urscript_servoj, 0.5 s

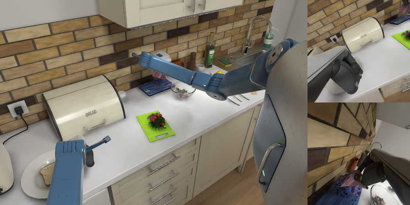R joints 22 44 4 73 -26 -99 98, 597 -941 1072, 0 -49 -87, -51 -75 42, 0, tips 20 55 177, 23 75 179, 9 64 89, -14 61 79, -32 60 72. L joints 71 23 -89 87 67 -40 28, 758 -123 1029, -10 -21 -97, -72 69 -8, 0, tips 30 -63 114, 25 -67 177, 9 -62 105, -14 -57 94, -32 -55 85. Torso joints 567. Camera 370 439 1765, 16 -80 -58, -98 -19 -2
servoj([0.3818, 0.7712, 0.0774, 1.2768, -0.4554, -1.7339, 1.7033]) # right
rq_move(255) # right
set_thumb([0.020, 0.055, 0.177]) # right
set_index([0.023, 0.075, 0.179]) # right
set_middle([0.009, 0.064, 0.089]) # right
set_ring([-0.014, 0.061, 0.079]) # right
set_little([-0.032, 0.060, 0.072]) # right
servoj([1.2415, 0.4044, -1.5548, 1.5200, 1.1638, -0.6915, 0.4884]) # left
rq_move(255) # left
set_thumb([0.030, -0.063, 0.114]) # left
set_index([0.025, -0.067, 0.177]) # left
set_middle([0.009, -0.062, 0.105]) # left
set_ring([-0.014, -0.057, 0.094]) # left
set_little([-0.032, -0.055, 0.085]) # left
set_torso([0.567])

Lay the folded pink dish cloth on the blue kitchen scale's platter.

servoj([0.3597, 0.7782, 0.0847, 1.2594, -0.4612, -1.7045, 1.7194]) # right
set_thumb([0.024, 0.080, 0.167]) # right
set_index([0.028, 0.050, 0.168]) # right
set_ring([-0.015, 0.061, 0.080]) # right
set_little([-0.031, 0.059, 0.072]) # right
servoj([1.2416, 0.4038, -1.5548, 1.5201, 1.1629, -0.6919, 0.4893]) # left
set_index([0.024, -0.067, 0.177]) # left
set_little([-0.031, -0.055, 0.085]) # left
